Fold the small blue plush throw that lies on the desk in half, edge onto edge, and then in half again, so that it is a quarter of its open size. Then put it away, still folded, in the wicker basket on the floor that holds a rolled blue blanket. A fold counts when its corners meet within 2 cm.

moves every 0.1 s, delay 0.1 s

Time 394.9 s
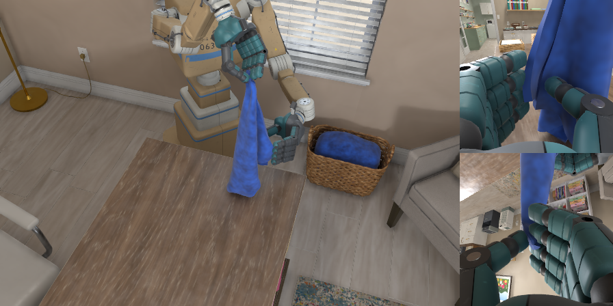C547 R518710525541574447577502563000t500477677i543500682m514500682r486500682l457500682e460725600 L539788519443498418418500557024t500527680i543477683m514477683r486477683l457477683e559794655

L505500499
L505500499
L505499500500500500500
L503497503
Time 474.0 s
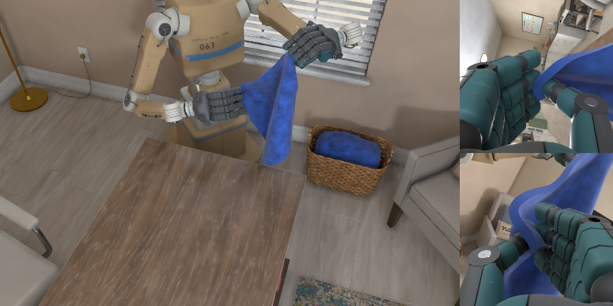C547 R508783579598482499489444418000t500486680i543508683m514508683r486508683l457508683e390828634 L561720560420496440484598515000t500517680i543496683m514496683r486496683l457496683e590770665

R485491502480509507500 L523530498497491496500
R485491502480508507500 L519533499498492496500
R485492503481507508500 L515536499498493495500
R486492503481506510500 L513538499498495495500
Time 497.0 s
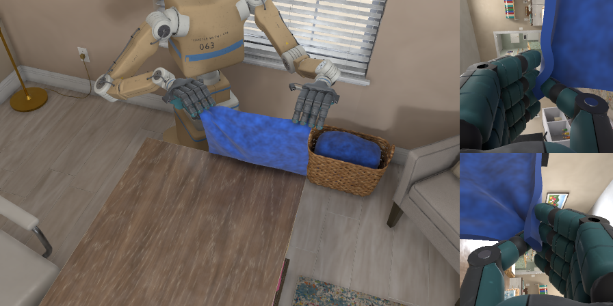C547 R476774552559495419497400504000t500487680i543508683m514508683r486508683l457508683e371815636 L569763524464511407504599510000t500517680i543496683m514496683r486496683l457496683e573790660

R495513486503511503500 L494514485499493500500
R496515487503510502500 L495515487500493500500
R496515488504510501500 L496516488500493500500
R496516488504510501500 L495517488500494500500
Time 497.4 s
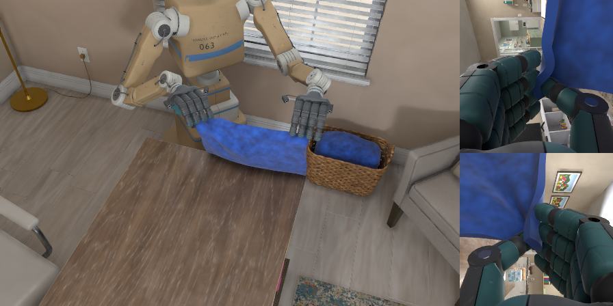C547 R474781545545501411500400499000t500487680i543508683m514508683r486508683l457508683e387829638 L566771517474511404503599510000t500517680i543496683m514496683r486496683l457496683e567792657

R496516488503509501500 L495516488500494500500
R496516488503509502500 L495515488500493500500
R496515488503509502500 L495516488500493499500
R496516488503509501500 L495516488500494499500
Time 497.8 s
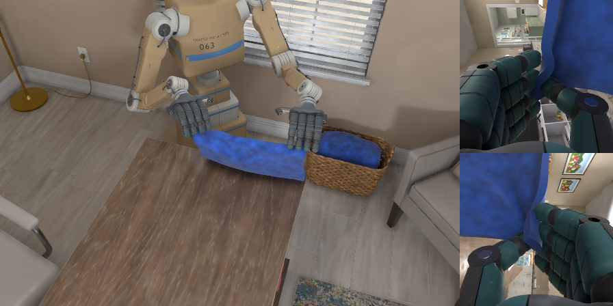C547 R472789539533506406502400494000t500487680i543508683m514508683r486508683l457508683e400836641 L564779510482511402502599511000t500517680i543496683m514496683r486496683l457496683e561792655

R497517490503509501500 L495517490500494500500
R497518491503508501500 L496518493499494500500
R498518494503505502500 L497519496499495500500
R498519497503503501500 L499521499500496500500
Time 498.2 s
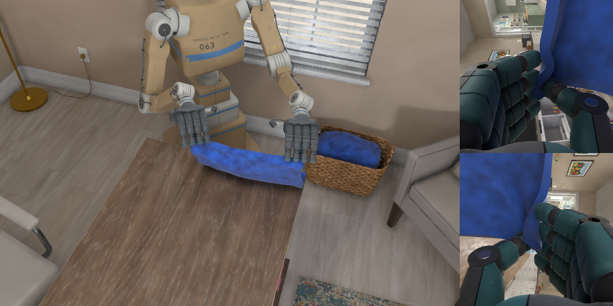C547 R471798534523512403503401489000t500487680i543508683m514508683r486508683l457508683e410841645 L563788505490510401501599510000t500517680i543496683m514496683r486496683l457496683e556792653

R498520500504502501500 L499521503501497500500
R500520503504501501500 L500521506
R501519508503499501500 L502518510501501500500
R502516512503498501500 L504517515502504500500
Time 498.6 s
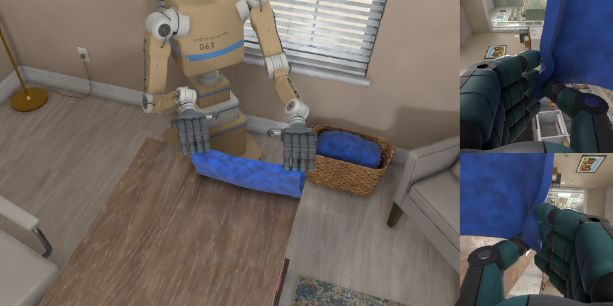C547 R471808535522517404504401483000t500487680i543508683m514508683r486508683l457508683e413843650 L563798506492512401501599512000t500517680i543496683m514496683r486496683l457496683e554795654

R503512516503496501500 L506514520503506499500
R504511518503495501500 L507511522503508499500
R504510519502495501500 L506511523503509500500
R505509519502495501500 L506511522502509500500
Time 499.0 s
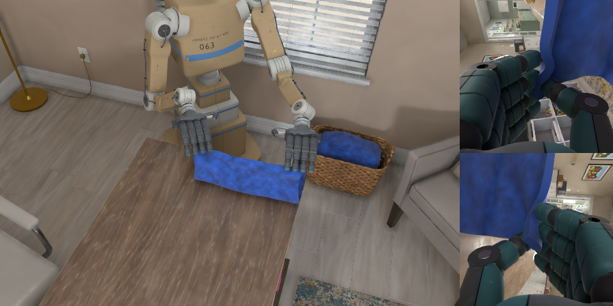C547 R473813542527521406506402480000t500487680i543508683m514508683r486508683l457508683e412845657 L565805513481516403503599516000t500517680i543496683m514496683r486496683l457496683e559801659

R505509518502495501500 L506511522501508500500
R504509518502494501500 L506510522500507500500
R504509518502494500500 L506510522500507500500
R504508517502495500500 L505509521500507500500
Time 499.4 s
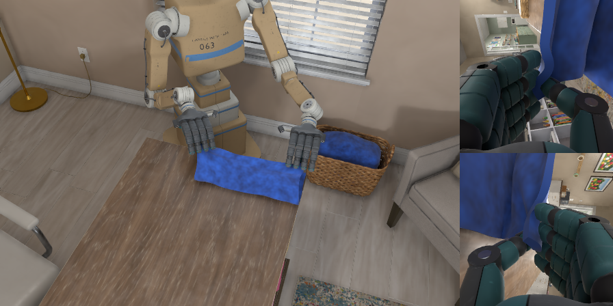C547 R475818549534524409509403477000t500487680i543508683m514508683r486508683l457508683e411847664 L568811522472517406505598516000t500517680i543496683m514496683r486496683l457496683e564806664

R504507515501495500500 L505508518500506500500
R503505512501496500500 L504506515500505500500
R501503508501497501500 L502502510
hold
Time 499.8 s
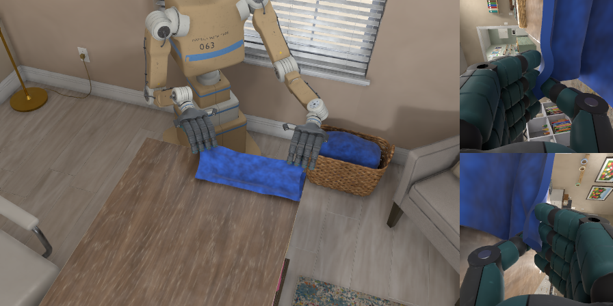C547 R476821554539526411510403476000t500487680i543508683m514508683r486508683l457508683e410848669 L570815527466517408507598516000t500517680i543496683m514496683r486496683l457496683e567808667

hold
hold
hold
hold
hold
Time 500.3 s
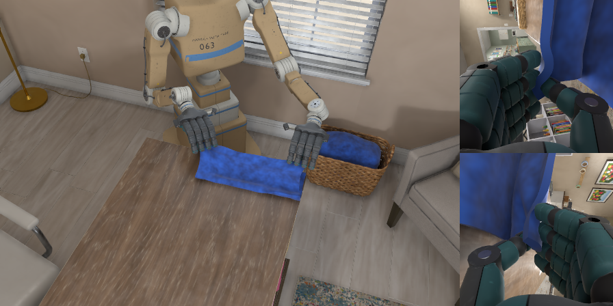C547 R476821554539526412511403476000t500487680i543508683m514508683r486508683l457508683e410848669 L570815527465517408506598516000t500517680i543496683m514496683r486496683l457496683e567808667

hold
R499491501498500499500 L499490502
R499483501497499498500 L498481502499500501500
R498476501496499498500 L497473502498500501500
R497473501495499498500 L497469502497499501500
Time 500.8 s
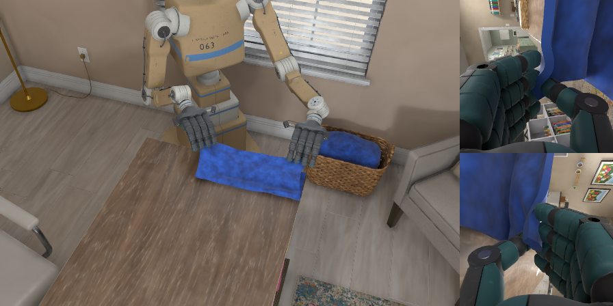C547 R476816554540522411509402480000t500487680i543508683m514508683r486508683l457508683e407847666 L569809527465516408505599515000t500517680i543496683m514496683r486496683l457496683e568808667

R497469501494499498500 L497464501
R497467502493498497500 L497463502497500501500
R498466503493497497500 L499461504497501501500
R499466505493496496500 L500463507498502500500
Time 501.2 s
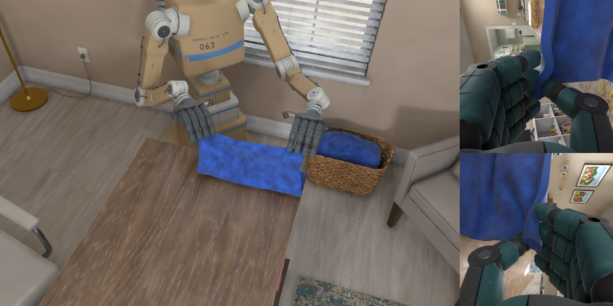C547 R475802554544512411505401489000t500487680i543508683m514508683r486508683l457508683e398843659 L568794527465512407504599512000t500517680i543496683m514496683r486496683l457496683e569806667

R500466507492494495500 L501462510498503500500
R501467509491492495500 L503463512499504501500
R502467510492492496500 L504462513499505500500
R502467511492492495500 L504463514499506500500
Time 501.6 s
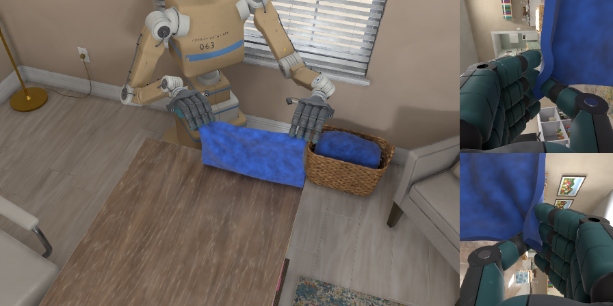C547 R476788557553499415499400501000t500487680i543508683m514508683r486508683l457508683e384834652 L569778531460511409505599510000t500517680i543496683m514496683r486496683l457496683e574801666

R502466512492491495500 L505465515500506500500
R502467512492490495500 L505465515500506500500
R502467513493489495500 L504465515500506500500
R502468514494489496500 L504467515500506500500
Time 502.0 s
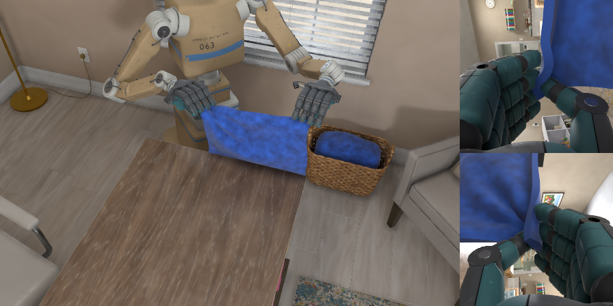C547 R477774562565486425490401510000t500487680i543508683m514508683r486508683l457508683e367818644 L571764537453511413506599510000t500517680i543496683m514496683r486496683l457496683e581793666

R502470514495490497500 L504471514499506500500
R501475512497491497500 L504476512499505501500
R501480510498493497500 L504480509500504501500
R500483508498494498500 L503484508500503500500
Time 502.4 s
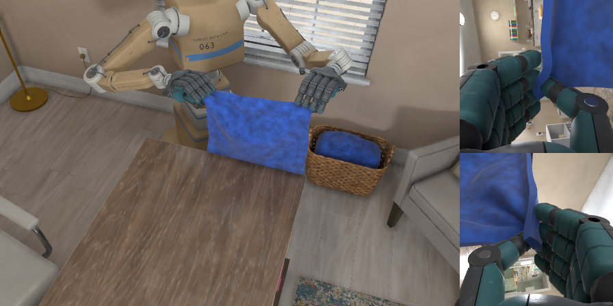C547 R479764567574480436485402513000t500487680i543508683m514508683r486508683l457508683e356798638 L572753542446511416506599509000t500517680i543496683m514496683r486496683l457496683e585786666

R499485508498495498500 L502486508500503500500
R499486508498495498500 L502486508500503500500
R499486508498496498500 L502486507499502500500
R499487507498496498500 L502487507499502500500
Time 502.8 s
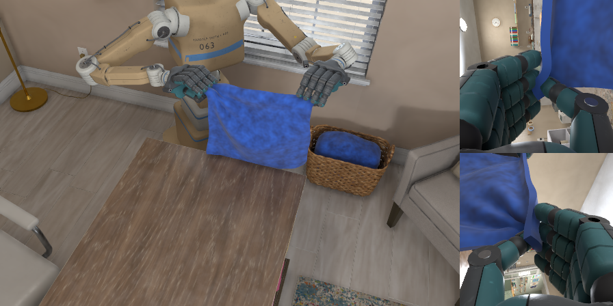C547 R480759569578477442482403514000t500487680i543508683m514508683r486508683l457508683e352786636 L573748544443511419506599509000t500517680i543496683m514496683r486496683l457496683e587782666

R498491505
R497495503499499500500
R497497502 L500499502
hold
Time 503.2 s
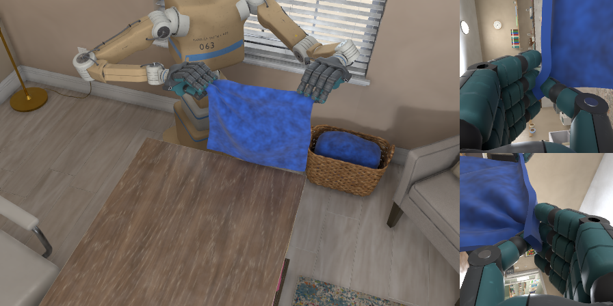C547 R480757570579476444481403514000t500487680i543508683m514508683r486508683l457508683e350781636 L573746545442511419506599509000t500517680i543496683m514496683r486496683l457496683e588781666

hold
L501498502
hold
hold
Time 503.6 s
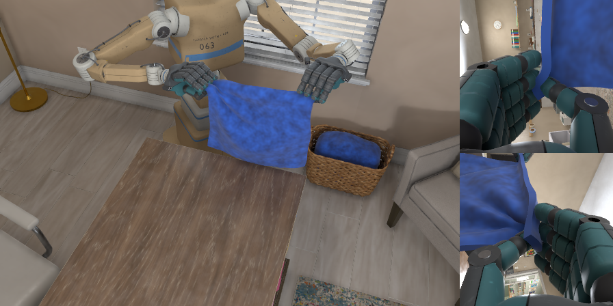C547 R480757570579476444481403514000t500487680i543508683m514508683r486508683l457508683e351782636 L574746545442511419506599508000t500517680i543496683m514496683r486496683l457496683e588781666

hold
hold
hold
hold
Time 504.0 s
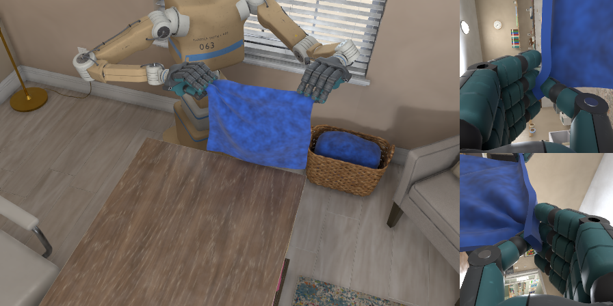C547 R480757570579476444481403514000t500487680i543508683m514508683r486508683l457508683e351782636 L574746545442511419506599509000t500517680i543496683m514496683r486496683l457496683e588781666

hold
hold
hold
hold
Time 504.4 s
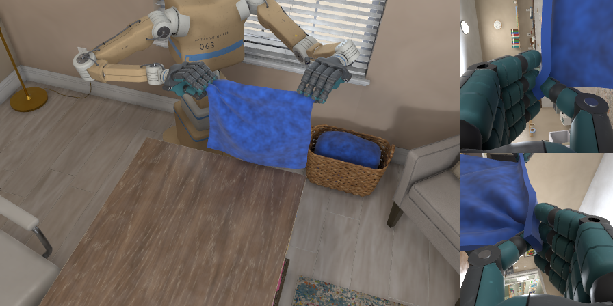C547 R480757570579476444481403514000t500487680i543508683m514508683r486508683l457508683e351782636 L574746545442511419506599508000t500517680i543496683m514496683r486496683l457496683e588781666

hold
hold
hold
hold
hold
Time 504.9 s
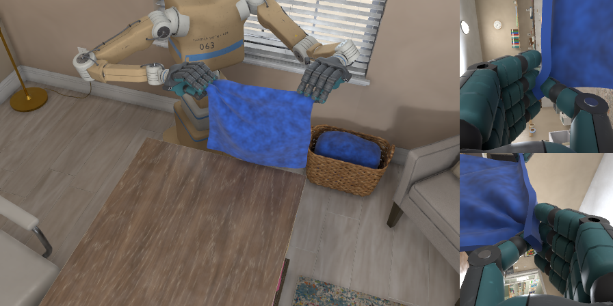C547 R480757570579476444481403514000t500487680i543508683m514508683r486508683l457508683e351782636 L574746545442511419506599509000t500517680i543496683m514496683r486496683l457496683e588781666

hold
hold
hold
R496502497500503500500 L498502496500497500500
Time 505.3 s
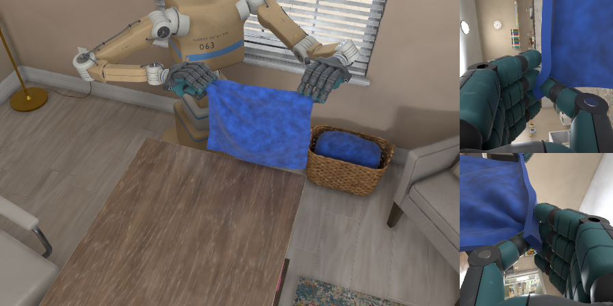C547 R480757570579476444481403514000t500487680i543508683m514508683r486508683l457508683e351782636 L574746545442511419506599509000t500517680i543496683m514496683r486496683l457496683e588781666

R494506492500506500500 L496506490501495499500
R493509488501508500500 L495510486501493499500
R493511487501510501500 L495510485500492500500
R495512488502510503500 L494513486500492500500
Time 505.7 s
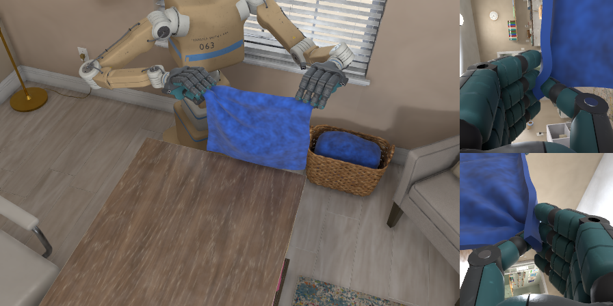C547 R478762564572476434483403516000t500487680i543508683m514508683r486508683l457508683e357799638 L571751538450512414506599510000t500517680i543496683m514496683r486496683l457496683e583784664

R495512489503509503500 L495513486500493499500
R495513489504509504500 L495513486500493500500
R495514488505510504500 L494514485500493500500
R495513487505509504500 L495515486500493500500
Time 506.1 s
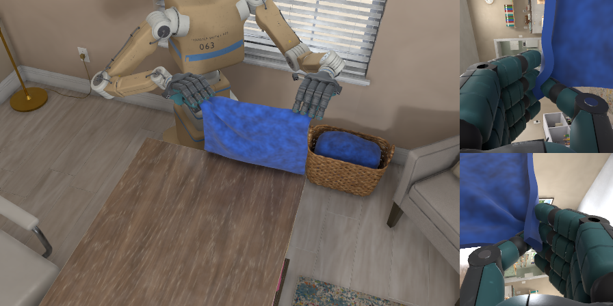C547 R476768558562484424490401513000t500487680i543508683m514508683r486508683l457508683e366813639 L569758531459512410505599511000t500517680i543496683m514496683r486496683l457496683e577789661

R495514487504509503500 L495515486500494500500
R495514487504509503500 L495514486500494500500
R495514487505509502500 L495514486499494500500
R495513487504508502500 L495514487499494500500
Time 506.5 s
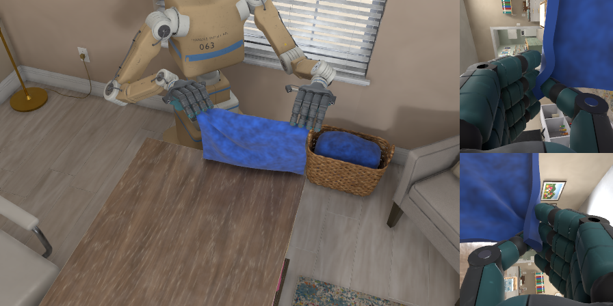C547 R474775551552491415495400507000t500487680i543508683m514508683r486508683l457508683e377824640 L567765523467512406504599512000t500517680i543496683m514496683r486496683l457496683e571791659

R495514487504508502500 L495515487500494500500
R495515487504508502500 L495514487500494499500
R496514487504508502500 L494515487500494499500
R496514486505509502500 L495515487500494500500
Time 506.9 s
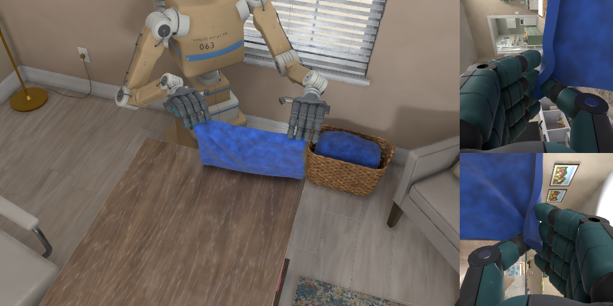C547 R472783544542498409498400501000t500487680i543508683m514508683r486508683l457508683e388832641 L564772516475513404504599512000t500517680i543496683m514496683r486496683l457496683e565793657

R496514487504509502500 L495514487500494500500
R496514487504508502500 L495514487500494500500
R495515487504508502500 L495515487499494500500
R496514487504508502500 L495515488499494500500
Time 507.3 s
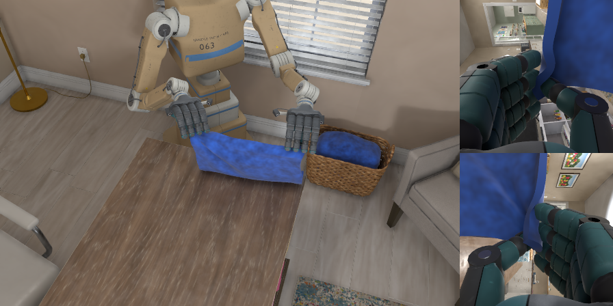C547 R470790538530505405501400495000t500487680i543508683m514508683r486508683l457508683e400837642 L562780509483512402502599512000t500517680i543496683m514496683r486496683l457496683e559792654

R496515488504508502500 L495516490500494500500
R496517491503506501500 L496517492500495500500
R497519493503504501500 L497519495500495500500
R498520496503503501500 L498520499500496500500
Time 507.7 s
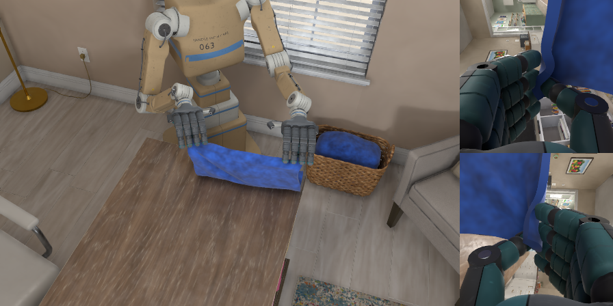C547 R468798532522511403502401489000t500487680i543508683m514508683r486508683l457508683e407840644 L560789504490512401501599512000t500517680i543496683m514496683r486496683l457496683e554790652

R498520499502502501500 L499520502500496500500
R499521501502500501500 L500521505
R499520502503500501500 L500520506
R500519506503499501500 L502519510500500499500
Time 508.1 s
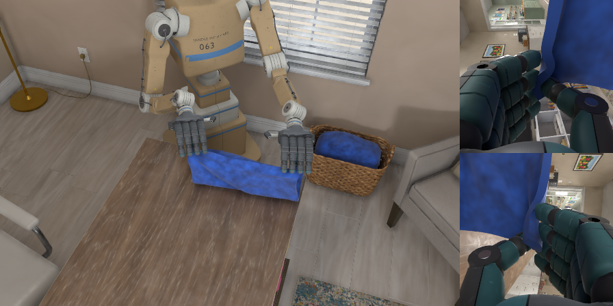C547 R468808532520515403503401485000t500487680i543508683m514508683r486508683l457508683e409842648 L560799503493512401501599512000t500517680i543496683m514496683r486496683l457496683e552792652

R502516510503498501500 L504518515500502499500
R503513515503497501500 L505515520500505500500
R504509519503496501500 L507510523500507500500
R505508521503495501500 L506508524500508500500
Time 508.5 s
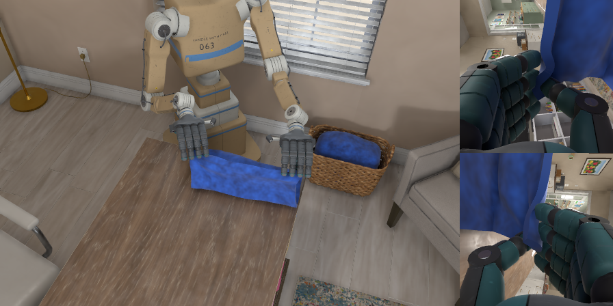C547 R469815537524520405505402481000t500487680i543508683m514508683r486508683l457508683e409844655 L562807509488513402502599512000t500517680i543496683m514496683r486496683l457496683e555800657

R505507520503495501500 L506507525500509500500
R504507520503495501500 L506507524500509500500
R505507520502495501500 L506507524499508500500
R505506520502495501500 L506507523499507500500
